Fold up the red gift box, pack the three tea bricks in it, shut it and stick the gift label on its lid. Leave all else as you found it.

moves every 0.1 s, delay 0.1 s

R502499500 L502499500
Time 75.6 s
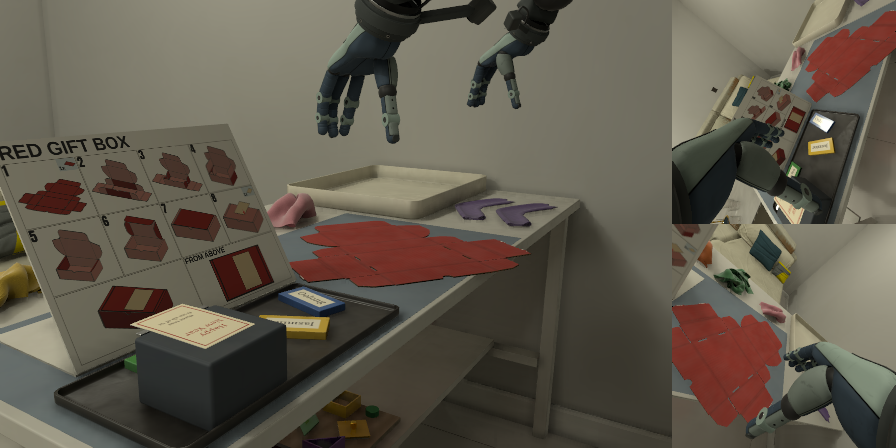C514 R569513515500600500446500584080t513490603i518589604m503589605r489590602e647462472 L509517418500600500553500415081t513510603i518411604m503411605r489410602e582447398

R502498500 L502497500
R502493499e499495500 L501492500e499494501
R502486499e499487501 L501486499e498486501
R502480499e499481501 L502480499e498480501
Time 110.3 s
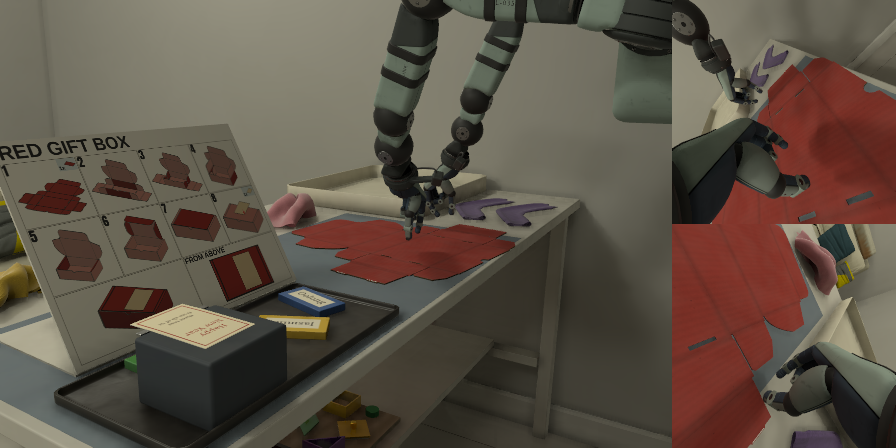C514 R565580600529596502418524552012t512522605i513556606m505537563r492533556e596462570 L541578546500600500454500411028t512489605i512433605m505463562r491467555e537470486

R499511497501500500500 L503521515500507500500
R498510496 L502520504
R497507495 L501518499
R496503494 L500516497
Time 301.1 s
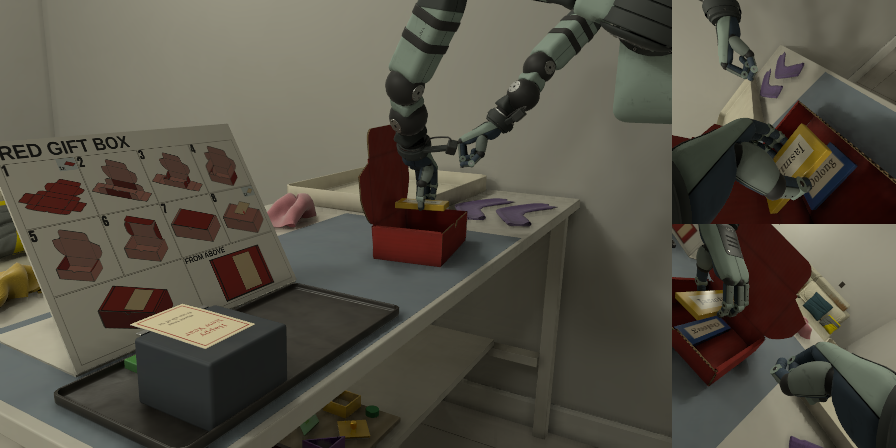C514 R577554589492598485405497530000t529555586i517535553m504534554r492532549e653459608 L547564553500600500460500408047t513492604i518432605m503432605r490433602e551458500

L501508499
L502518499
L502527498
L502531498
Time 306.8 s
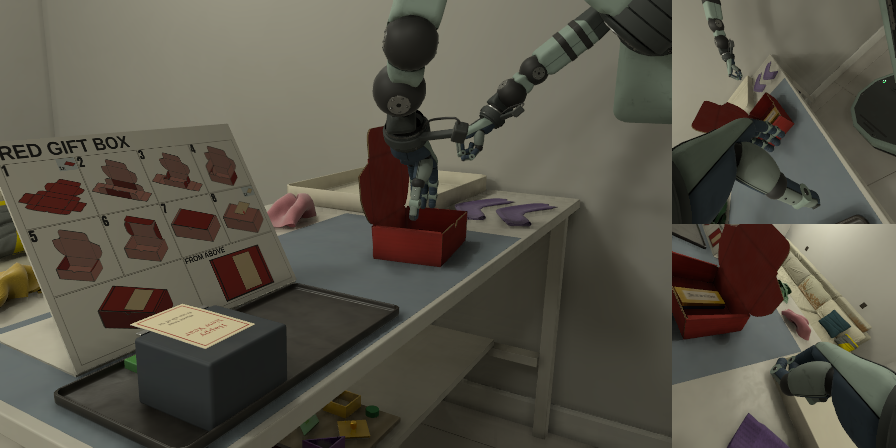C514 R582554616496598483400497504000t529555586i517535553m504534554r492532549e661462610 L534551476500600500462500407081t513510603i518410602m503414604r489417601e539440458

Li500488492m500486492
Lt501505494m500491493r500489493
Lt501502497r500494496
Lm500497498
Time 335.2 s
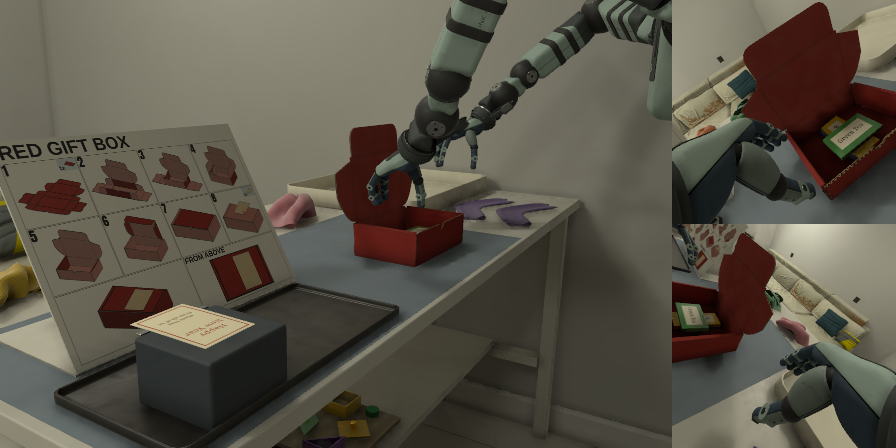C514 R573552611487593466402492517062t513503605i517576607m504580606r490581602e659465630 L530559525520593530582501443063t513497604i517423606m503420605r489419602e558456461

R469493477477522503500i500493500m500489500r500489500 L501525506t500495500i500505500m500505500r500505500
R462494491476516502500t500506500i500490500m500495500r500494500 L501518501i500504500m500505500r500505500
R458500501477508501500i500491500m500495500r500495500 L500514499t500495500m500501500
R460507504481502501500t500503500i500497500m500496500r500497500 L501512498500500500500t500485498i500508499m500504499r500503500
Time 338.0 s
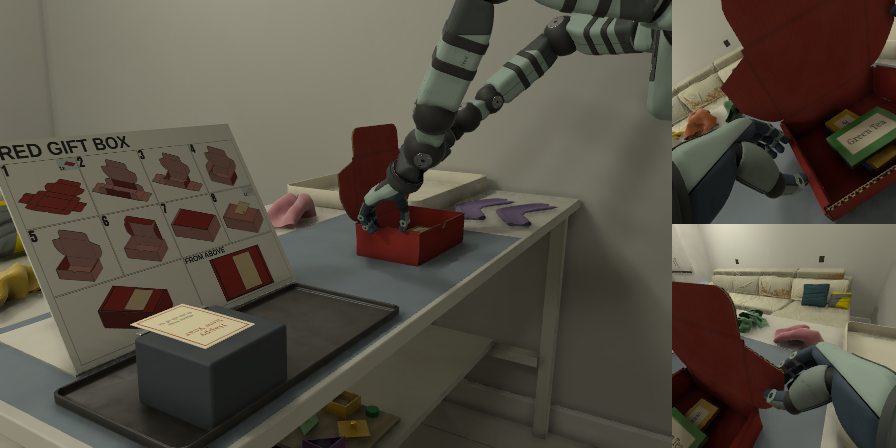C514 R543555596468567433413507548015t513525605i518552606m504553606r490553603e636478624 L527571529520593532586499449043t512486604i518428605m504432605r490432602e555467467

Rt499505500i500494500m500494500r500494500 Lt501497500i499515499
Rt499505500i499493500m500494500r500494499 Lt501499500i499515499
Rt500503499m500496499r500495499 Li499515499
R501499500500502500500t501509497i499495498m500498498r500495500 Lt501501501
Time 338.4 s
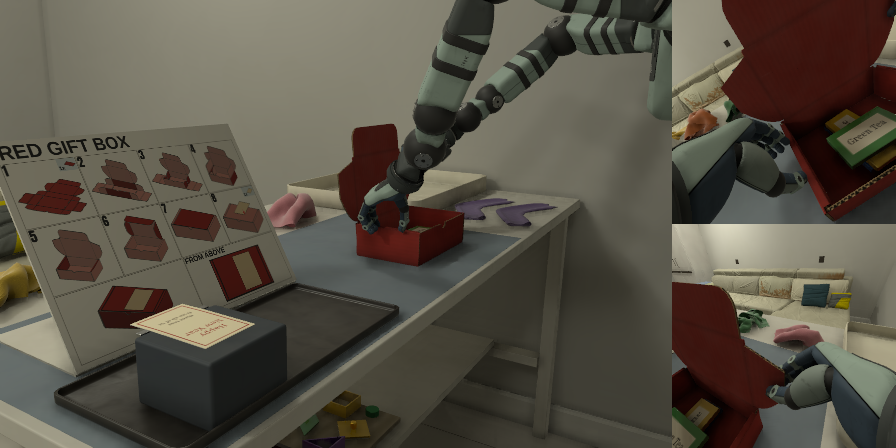C514 R543554596468567433413507548003t513529605i518545606m504546606r490545603e636478624 L527571529519593532586500449040t513484604i517431605m504432605r490432602e555467467

R502500499500505500500t503522490i499488494m500495497
R505499497500511500500t505533481i499481489m500492495 Lt500503501
R508499493500519500500t505534479i499480488m500491495r501493497e508500504 Lt500504500i500507499
R511498489500525500500t505534479i498478487m501490494r501492496 Li500506499
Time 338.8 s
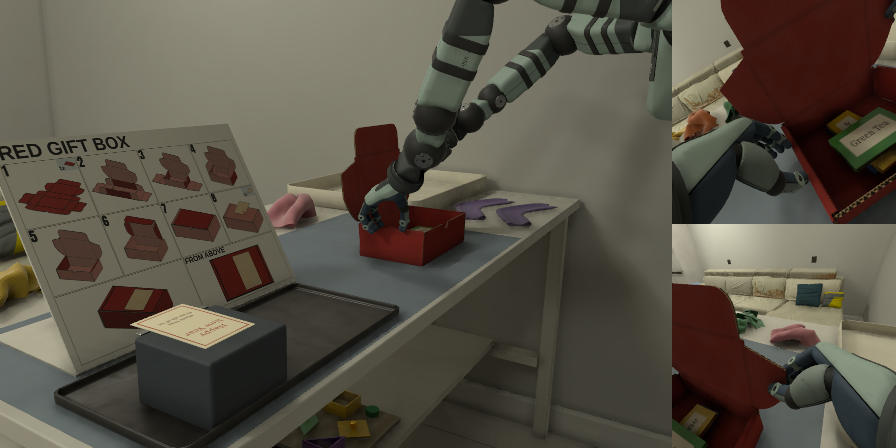C514 R544554596463567435417507555000t513533603i517543605m503543604r490542603e637478624 L528571530520593532586500449038t513485605i517438605m504432605r490432602e555467468

R512498485500527500500t505533480 Lt499505500i500505499
R510498482500526500500 Li499503500
R506499479499522500500 Lt499505500i499501500
R504499478499516500500t502520491i499487494m502495497r501497499 Lt498506500i499499500
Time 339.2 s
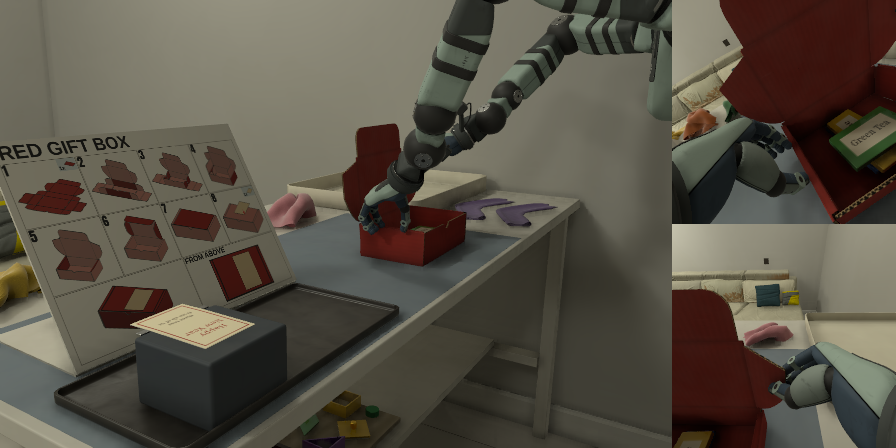C514 R548554592442567454443507582000t513533603i518543605m501543604r489539602e637478624 L528571530520593532586499449038t514486604i518439605m504432605r490432602e555467468

R503500478500509500500t500502499i500499499m500500501r500501500 Li500498501
R501501478500504500500t499500500i501500500m499502501r499503501 Li500497501
R497502476499501500500t499500500 Li500496501
R492501475t499500499i501498499m499502500r500503501e485511490 Lt500499500i500495501
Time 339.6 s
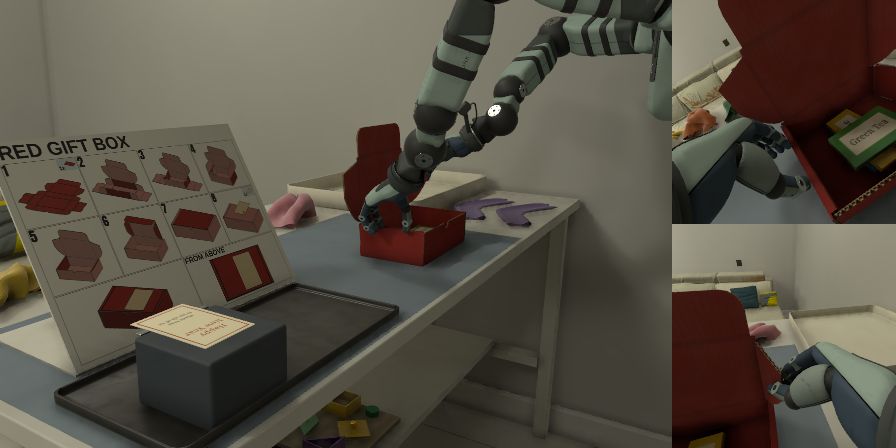C514 R549553585434567465458506591001t514531604i517546606m502542604r489539601e631479620 L528571529520593532586499449043t512491604i517438604m504432605r490432602e555467468

R486501477i500496498m500502500r500502500e483509488 Lt501498500i500495501
R482501482t498500498i500495497m499505500r500505500e483506488 Lt501497500i501494501
R478501487t498496499i500501497m500510501r500512501
R479501494t499492501i501509499m501511501r500515501 Li500493502
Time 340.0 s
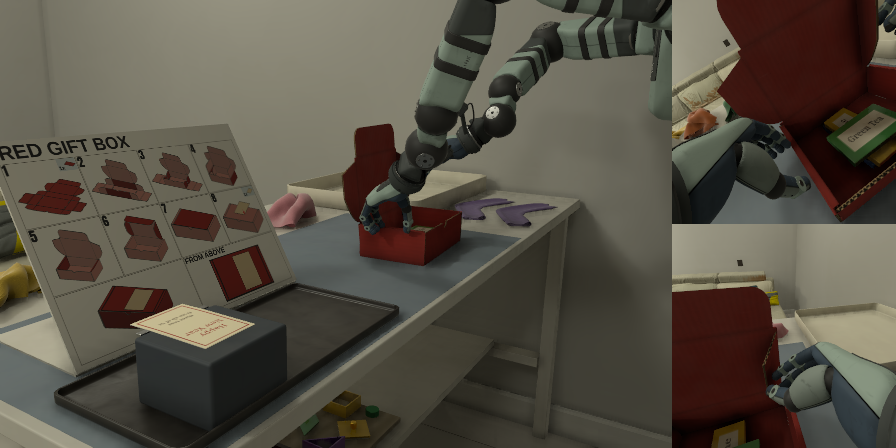C514 R546553578434566465458507591005t513529604i517549606m501544604r489542602e624483616 L528571529520593532586499449043t512490604i517437604m504432605r490432602e555467467

R481502499t500494501i501511499m501508501r501511500 Li499492502
R486502501i501509500m502504501 Li499491501
R492501502i500507500 Li499492500
R497501501i500505501r500501500
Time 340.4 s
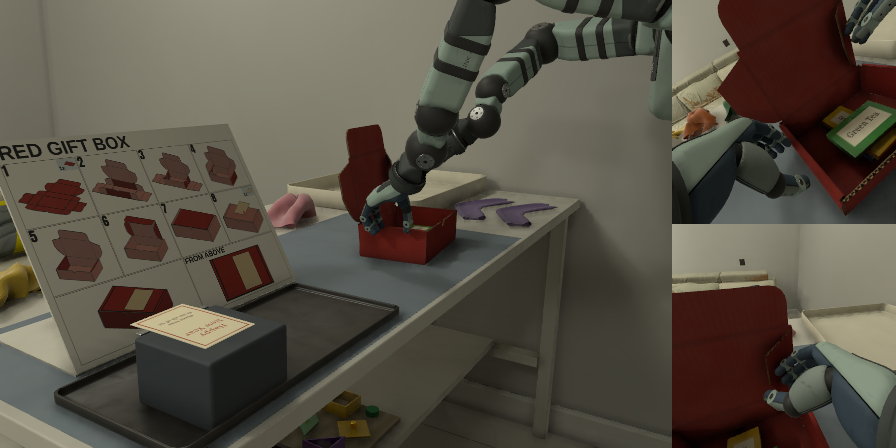C514 R537554576434566464458507590021t512522604i518557603m502556605r489556602e620484612 L528571529520593532586499449043t513489604i518434606m504432605r490432602e555468467

Ri500503502
Li498493501
Ri500500501
Ri500499501 Li498493500
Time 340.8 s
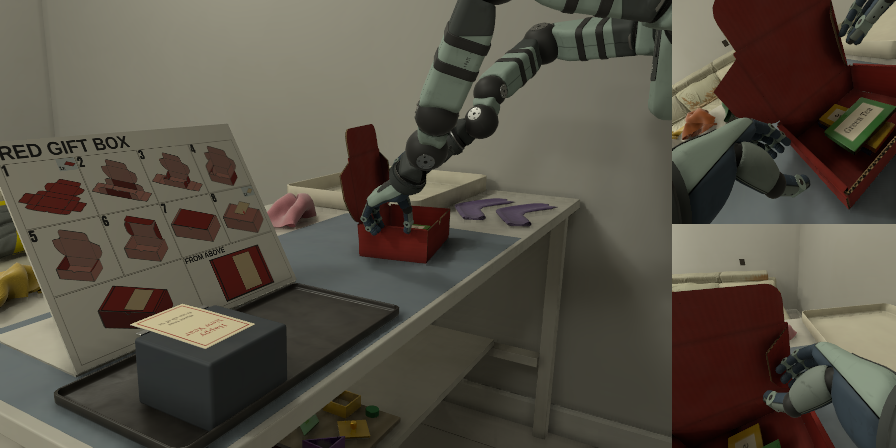C514 R536554576435566464457507590024t513522604i518560605m503557606r489557602e620484612 L529571529520593532586499448044t513489604i518433605m504432605r490432602e555468468

hold
Ri500498501
Li498493500
R504500499500498500500i500498500 Li497493500
R513498498500495500500
R520497500500492500500 Li499499500
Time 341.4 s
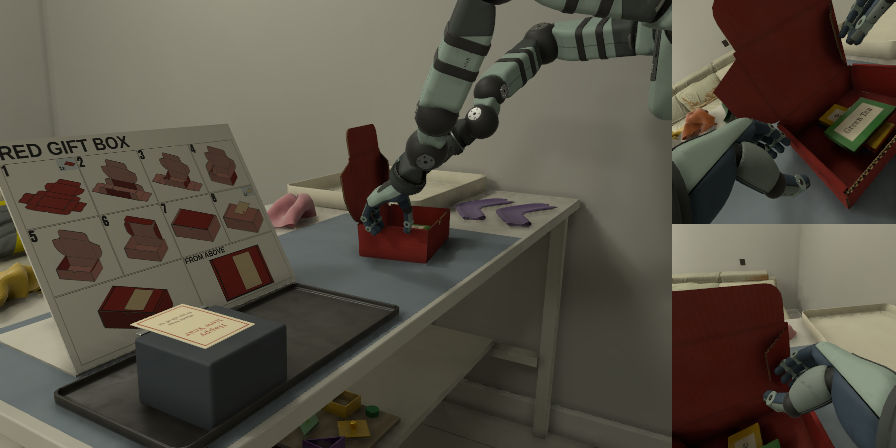C514 R537554576435567463457507590023t513522604i518558606m503557606r489557602e620483612 L529572529521593531586498448045t513489604i517430605m504432605r490432602e555468468

R524497504500490500500 Li501504500
R524498508500489500500i500499499 Li502505500
R519499511500488500500 Li501505500
R513499513500487500500 Li502504500
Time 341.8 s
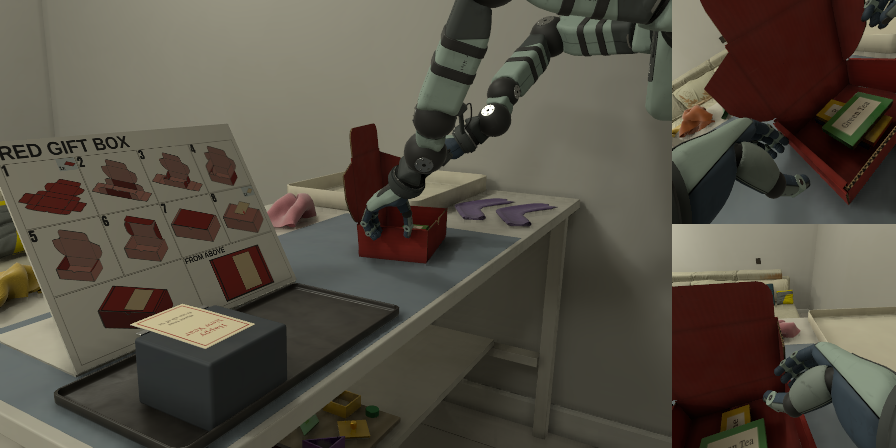C514 R546553577441567455445507583022t513522604i518557606m503557606r489557602e628479619 L529573529522593530586497448045t513489604i516430605m504432605r490432602e555468468

R508499514500486500500
R505499512500488501500
R503499506
hold
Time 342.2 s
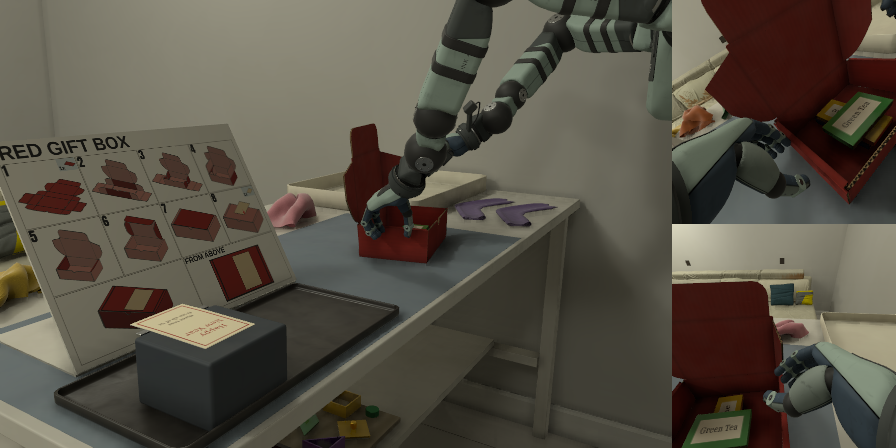C514 R550553582450567445430507571022t513522604i518556605m503557606r489557602e636476624 L529573529522593530586497448043t513489604i518434605m504432605r490432602e555468468

hold
Li500499500
hold
R502500500
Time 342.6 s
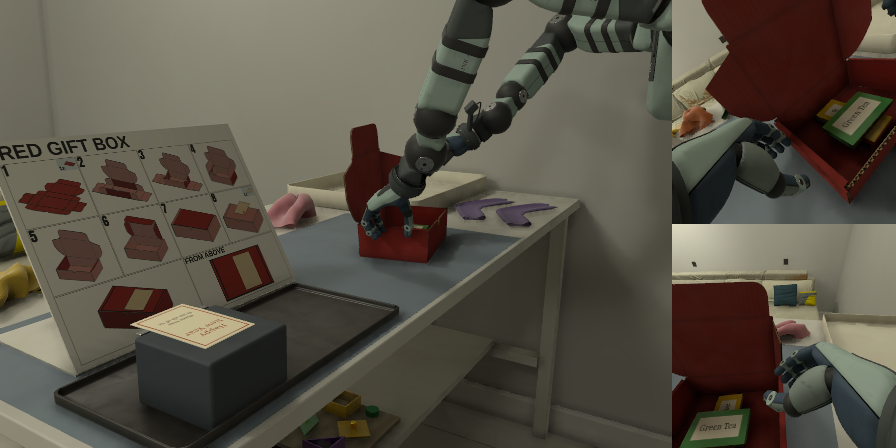C514 R550553583450567444429506571022t513522604i518556605m503557606r489557602e637476624 L529573529522593530586497448043t513489604i518434605m504432605r490432602e555468468

hold
R502499499 Li499499500
hold
hold
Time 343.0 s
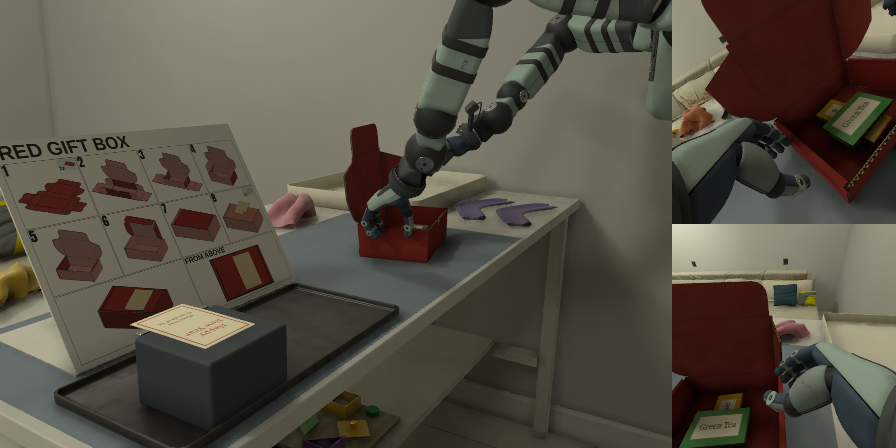C514 R550553583450567444429506571022t513522604i518556605m503557606r489557602e637476624 L529573529522593530586497448044t513489604i518433605m504432605r490432602e555468468

hold
R500500506500496500500 L502488499500497500500
R499500514500491500500 L504479500501493501500t500498500i501502500m500502500r500502500
R497499523500487501500 L509482508501486501500t500499500i500501500m500501500r500504500
R494498526501487501500 L514494514500481501500t501489498i500506499m500503499
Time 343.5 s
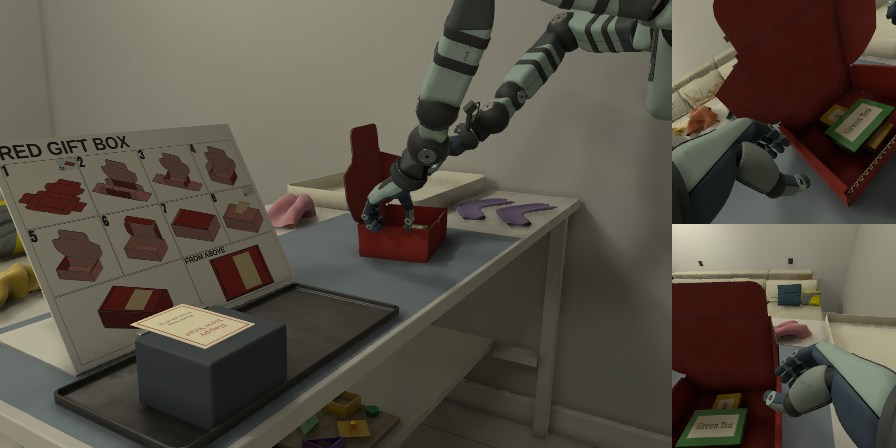C514 R550553585454567441425507566022t513522604i518556605m503557606r489557602e639476625 L529569529520593532588498453043t513488604i517433605m504433605r490432602e556464467

R487500518501496501500 L511505513500487501500t500499500i500501500m500501500r500501500
R480501507500506500500 L505513507500495501500t500496500i500503500m500502500r500501500
R481502498500510500500 L501515501t499503501i500500501
R487500496500508500500 L502514498
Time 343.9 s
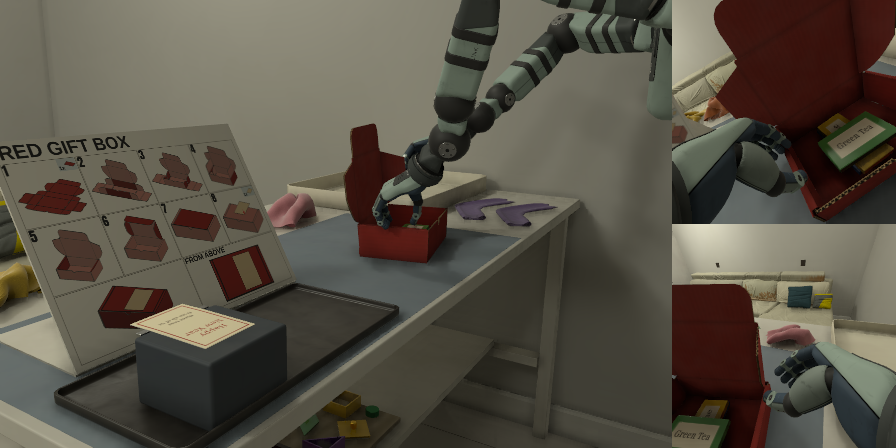C514 R545553593457566439421506561022t513522604i518556605m503557606r489557602e637477624 L533569535512593535595499469036t513484604i517436605m504436604r490435602e556465473

R494500497 L504513497
Lm499497504
Lm498497504
Lm498496504
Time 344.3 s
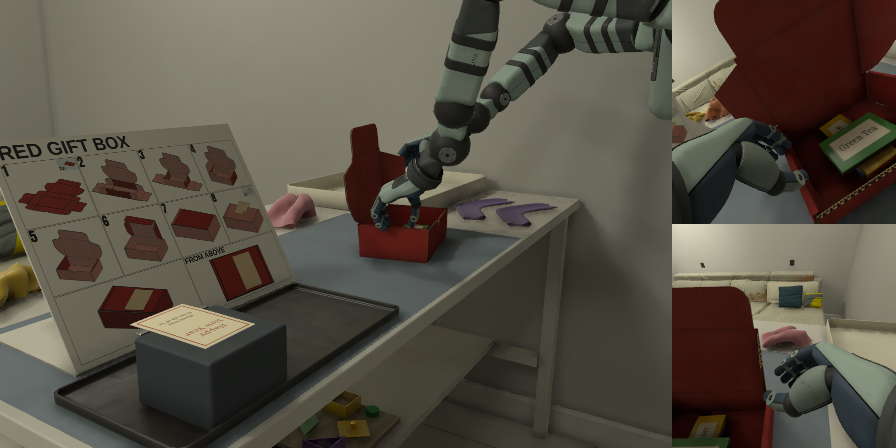C514 R541554592453566442426506566022t513522604i518556605m503557606r489557602e634477622 L532570535510593536595501470034t514484604i517437606m504439603r490436602e556466474

Lt497501500m498495505
Lm498493505
Lt497501500
R499500500 Lm498491506
Lm498490506
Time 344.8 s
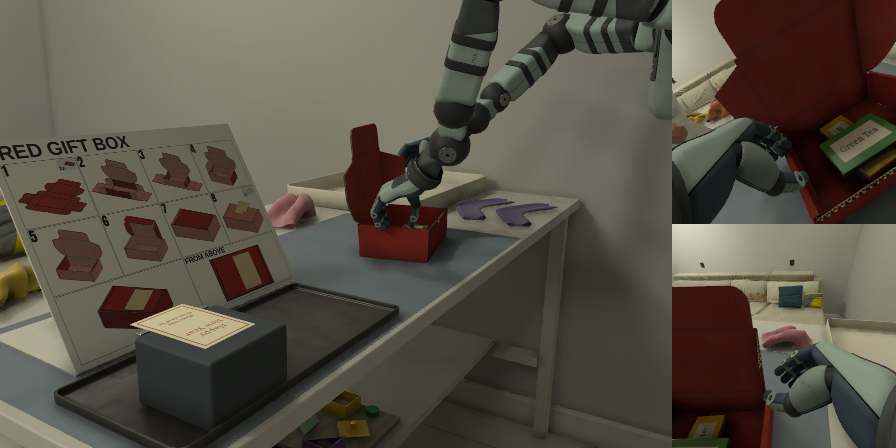C514 R541554592453566442425506566022t513522604i518556605m503557606r489557602e634477622 L532570535509593536595502470035t514485605i517437606m504440603r490436602e556466474

Lt497500500m498489506
Lt497500500m498488506
Lm498488505
R500500495500505500500 Lm498487505
R501499488500512499500 L505514497t497500499m498486505
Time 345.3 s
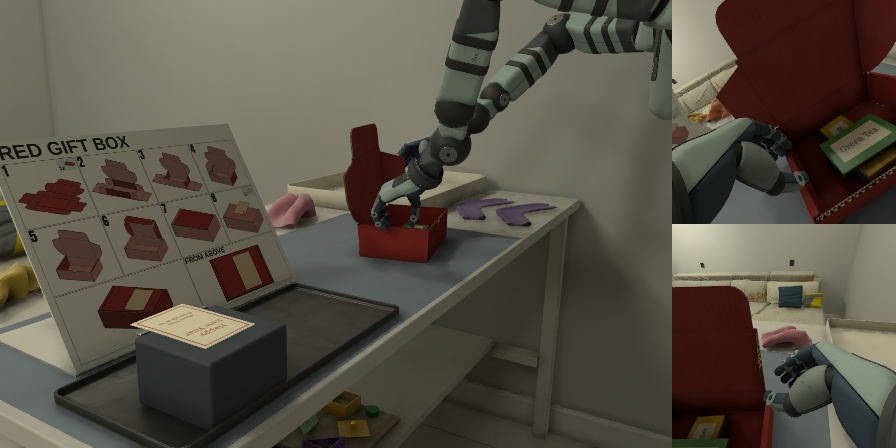C514 R541554593453566442425506566022t513522604i518556605m503557606r489557602e634477622 L532570535509593536595502470035t513485605i517437606m503440604r490436602e556466474

R501498482500514499500 Lm498486505
R499498480500511500500e490504494 Lt496501499m498485505
R495500481500506500500 Lt496501500m498485505
R490500483 Lm498485505
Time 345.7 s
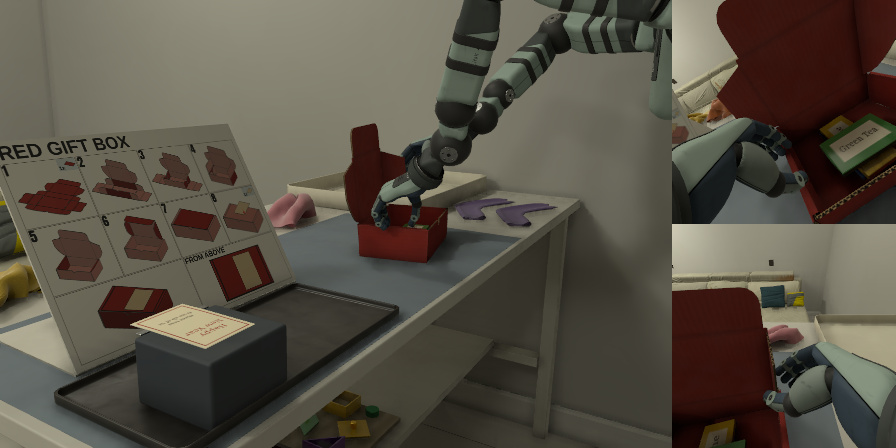C514 R541553586444566450438506578022t513522604i518557605m503557606r489557602e631478620 L532570535509593536595502470035t513485604i517437606m503438604r490436602e556466474

R485500485 Lm498484505
R481500487i500500501
R479501491 Lt496502500
R479502494 Lm498483505
